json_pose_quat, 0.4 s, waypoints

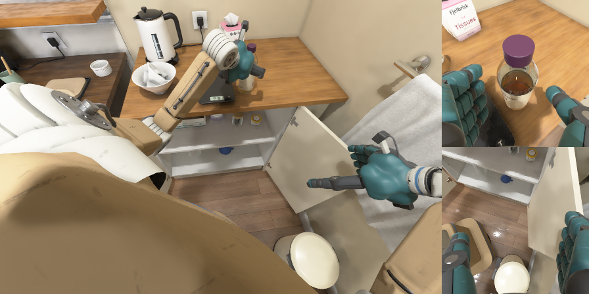R 476 -128 928, 27 45 -85, 88 -46 3, 156, tips 0 -96 181, 43 93 184, 14 93 184, -14 93 184, -43 93 184. L 634 347 1018, 77 12 -63, 16 -99 1, 107, tips 0 67 180, 43 -65 184, 14 -65 184, -14 -65 184, -43 -65 184. Camera 79 44 1402, 43 33 -84, 61 -79 0
{"right": {"position": [0.476, -0.128, 0.928], "rotation": [0.127, -0.821, -0.502, -0.242], "gripper": 0.156, "thumb": [0.000, -0.096, 0.181], "index": [0.043, 0.093, 0.184], "middle": [0.014, 0.093, 0.184], "ring": [-0.014, 0.093, 0.184], "little": [-0.043, 0.093, 0.184]}, "left": {"position": [0.634, 0.347, 1.018], "rotation": [0.030, -0.899, -0.073, -0.430], "gripper": 0.107, "thumb": [0.000, 0.067, 0.180], "index": [0.043, -0.065, 0.184], "middle": [0.014, -0.065, 0.184], "ring": [-0.014, -0.065, 0.184], "little": [-0.043, -0.065, 0.184]}}

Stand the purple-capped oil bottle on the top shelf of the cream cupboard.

{"left": {"position": [0.658, 0.350, 1.000], "rotation": [0.030, -0.898, -0.074, -0.433], "gripper": 0.093, "thumb": [0.000, 0.060, 0.180], "index": [0.043, -0.058, 0.184], "middle": [0.014, -0.058, 0.184], "ring": [-0.014, -0.058, 0.184], "little": [-0.043, -0.058, 0.184]}}
